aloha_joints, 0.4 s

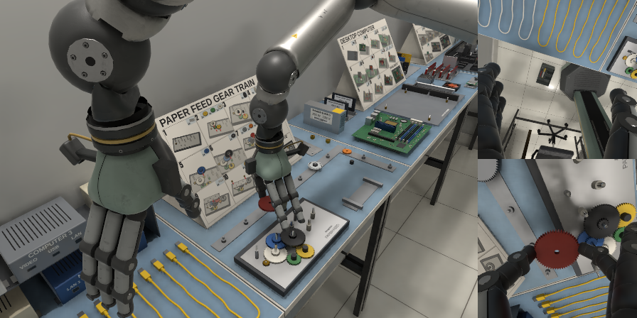R joints 106 11 -118 98 -63 13 27, 499 -28 899, -2 1 -100, -86 52 2, 49, tips 0 -35 145, 23 85 142, 0 32 146, -23 92 138. L joints -18 145 18 113 -55 41 -125, 474 341 1120, 0 0 -100, 0 -100 0, 126, tips 0 76 145, 23 -74 147, 0 -74 147, -23 -74 147. Torso joints 730. Base. Camera 233 533 1426, 44 -71 -55, -87 -49 -5
[-0.321, 2.528, 0.321, 1.977, -0.969, 0.724, -2.176, 1.00, 0.000, 0.076, 0.145, 0.023, -0.074, 0.147, 0.000, -0.074, 0.147, -0.023, -0.074, 0.147, 1.850, 0.196, -2.062, 1.710, -1.093, 0.230, 0.469, 0.38, 0.000, -0.035, 0.145, 0.023, 0.085, 0.142, 0.000, 0.032, 0.146, -0.023, 0.092, 0.138, 0.730, 0.000, 0.000, 0.000]

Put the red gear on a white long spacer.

[-0.321, 2.528, 0.321, 1.976, -0.969, 0.724, -2.176, 1.00, 0.000, 0.076, 0.145, 0.023, -0.074, 0.147, 0.000, -0.074, 0.147, -0.023, -0.074, 0.147, 1.875, 0.202, -2.081, 1.778, -1.064, 0.227, 0.246, 0.27, 0.000, -0.029, 0.144, 0.023, 0.090, 0.139, 0.000, 0.024, 0.145, -0.023, 0.092, 0.138, 0.730, 0.000, 0.000, 0.000]
